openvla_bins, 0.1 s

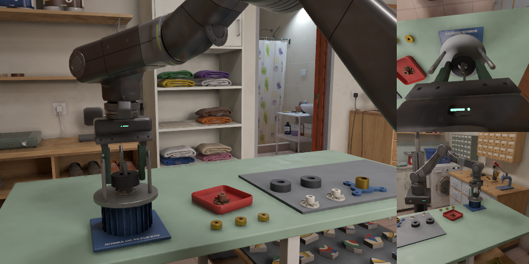R -151 90 691, 1 99 15, -94 6 -34, 57. Camera 318, -1 -99 -16

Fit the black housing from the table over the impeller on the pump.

128 129 128 128 128 128 122
